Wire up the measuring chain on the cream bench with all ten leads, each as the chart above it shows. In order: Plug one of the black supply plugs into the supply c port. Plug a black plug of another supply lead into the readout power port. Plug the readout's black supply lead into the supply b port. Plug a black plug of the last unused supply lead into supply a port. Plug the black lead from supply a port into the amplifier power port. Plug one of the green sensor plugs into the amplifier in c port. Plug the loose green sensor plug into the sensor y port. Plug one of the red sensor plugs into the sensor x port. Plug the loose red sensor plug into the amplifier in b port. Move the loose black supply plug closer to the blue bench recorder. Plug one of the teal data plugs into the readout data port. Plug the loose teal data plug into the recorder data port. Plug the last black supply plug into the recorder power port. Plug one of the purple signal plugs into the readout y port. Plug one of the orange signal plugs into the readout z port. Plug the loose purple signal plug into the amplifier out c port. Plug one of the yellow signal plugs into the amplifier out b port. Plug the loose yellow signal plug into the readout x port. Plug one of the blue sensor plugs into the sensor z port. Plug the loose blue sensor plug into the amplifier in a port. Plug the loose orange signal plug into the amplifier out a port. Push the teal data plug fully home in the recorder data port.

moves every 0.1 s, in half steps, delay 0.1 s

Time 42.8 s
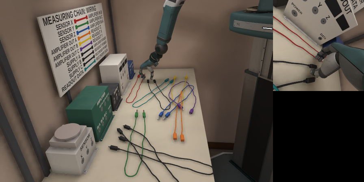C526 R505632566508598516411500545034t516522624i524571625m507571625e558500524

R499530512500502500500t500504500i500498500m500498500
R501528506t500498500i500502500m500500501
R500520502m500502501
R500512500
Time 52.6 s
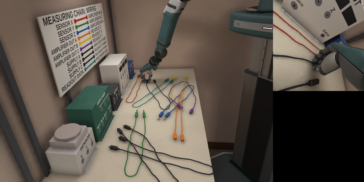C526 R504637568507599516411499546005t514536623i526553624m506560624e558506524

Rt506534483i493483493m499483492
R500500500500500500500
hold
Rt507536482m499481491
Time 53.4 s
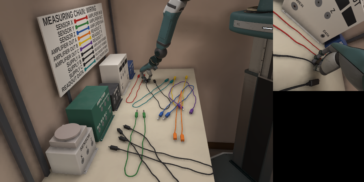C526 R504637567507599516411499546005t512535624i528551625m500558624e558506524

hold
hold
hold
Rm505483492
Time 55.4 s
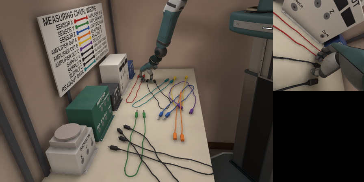C526 R505634567508598516411500546033t515523624i524571625m507571625e558503524

R502468500
R500480500
hold
hold
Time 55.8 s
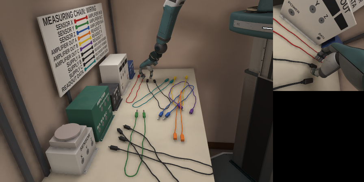C526 R505630567508598516411500546033t515523624i524571625m507571625e558499524

R500502502m500499500
R497508508498504500500t500503500i500499500m500498500
R496516515496508502500t501512498i499495499m500495498
R496524517496508502500t500505499i500498500m500498499
R497530512496506500500t500497501i500500501m500501501
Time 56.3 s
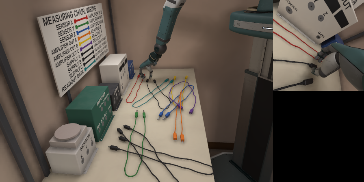C526 R504633570507599513413500549023t516530623i523568625m507567624e559503525

R497528506
R500522502
R500512500
hold
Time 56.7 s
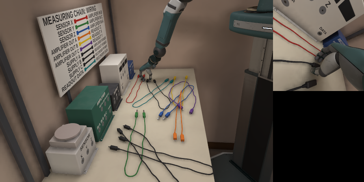C526 R504637571507599512414500551029t515525625i523568625m507569626e559508525

Rt500506500i501495500m500494500
hold
Rt500506500i501495500m500494500
Rt500505500i500494500m500494500
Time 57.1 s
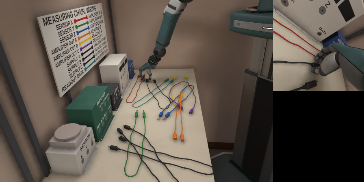C526 R503637571507599512414499551020t515529625i524565626m507564626e559508525

Rt500506500i500494500m500494500
R506508497498500498500t500501499i500494499m500499499
Ri500493499
Ri500494499
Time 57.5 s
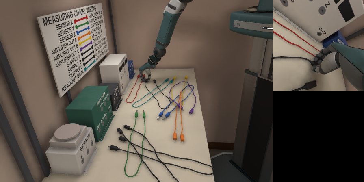C526 R503637571507599512414500551013t516532625i524559625m507561626e559508525

R506508497i500495500
Rt500507498i499498499m500497499
Rt502521493i498492497m499491496
Rt504533486i496486493m499485493
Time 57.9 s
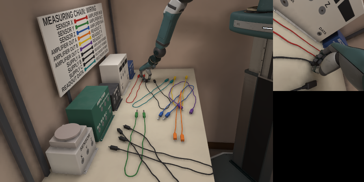C526 R503637571507599512414500551011t515532624i524556625m507561625e559508525

Rt505535484i496482492m499483492
hold
Rt504534483i496481491
Ri495482492
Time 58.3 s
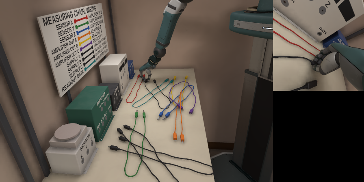C526 R503637571507599512414500551008t515535624i525556625m508559625e559508525

hold
hold
R504504502
R504488502
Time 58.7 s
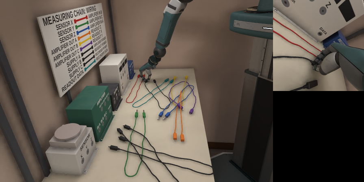C526 R503637570507599512414500551008t514535624i521557625m508559624e559508525

R504464502502498498500
R502430502504494496500t506531485m497485492
R502406500503488492500t505524490i500485494m497489495
R504386498506480485500t505527488i500483493m498487494
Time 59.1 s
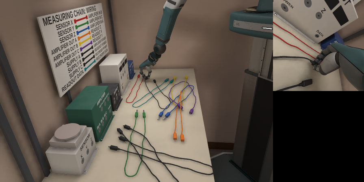C526 R504627571509599514412501548008t514535624i520557625m507559624e559494525

R506370497508474481500t505530486i499481492m499486493
R506362497508470479500t505534483i497480491m499485492
R508358497508468479500i496481491
R508356497508468479500
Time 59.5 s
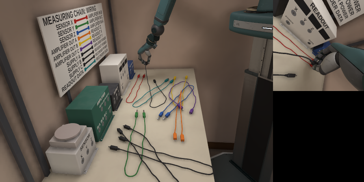C526 R506599570518596523405511530008t516535624i523557625m505558624e564469520

R506356497508468479500i498480490m501486493
R506356497506468479500t503533483i500478490
R504354500506468479500
R502356500504468479500
